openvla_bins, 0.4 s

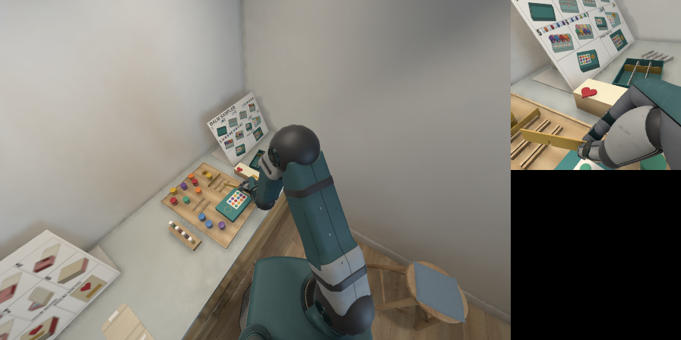R -78 86 861, -70 28 66, 33 -69 64, 0, tips 15 39 125, 17 51 126, 6 43 68. Base. Head 9 51. Camera 815, 0 -63 -78

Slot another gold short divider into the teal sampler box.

166 80 166 126 150 137 0 128 128 128 128 128 128 128 128 128 128 128 128 128 128
